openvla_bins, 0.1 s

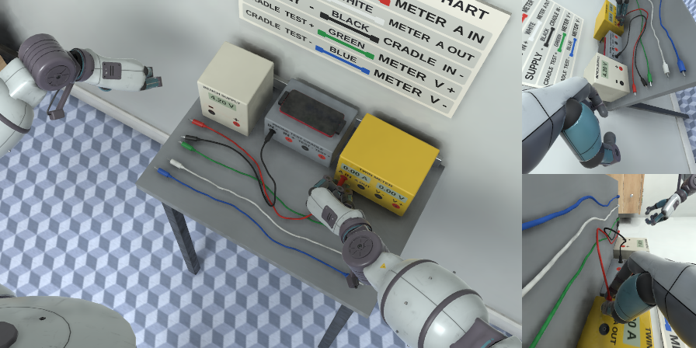R 177 28 1358, 36 -44 82, -88 -45 15, 0, tips 23 46 153, 24 71 154, 9 55 80. L -289 -210 1359, -1 -9 100, -100 0 -1, 19, tips 24 -30 133, 26 -85 135, 9 -54 93. Base. Camera 1290, 0 -42 -91

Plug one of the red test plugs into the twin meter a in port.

128 128 128 128 128 128 0 128 128 128 128 128 128 128 128 128 128 128 128 128 128 128 41 128 128 128 128 128 128 128 128 128 128 128 128
